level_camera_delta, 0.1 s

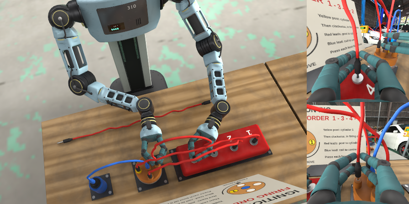R -46 917 231, 19 0 -98, -98 0 -19, 4, tips 19 -9 132, 19 11 132, -19 15 131, -19 -15 131. L 102 953 258, -53 0 -85, -85 0 53, 4, tips 19 9 132, 19 -11 132, -19 -16 131, -19 14 132. Base. Camera 1878, -5 89 46, 100 6 0

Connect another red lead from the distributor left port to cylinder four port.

R500500500500500500496t500507499i500493499m500499499r500499500 L500500500500500500496t500493499i500507499m500500500r500499500 B500500500
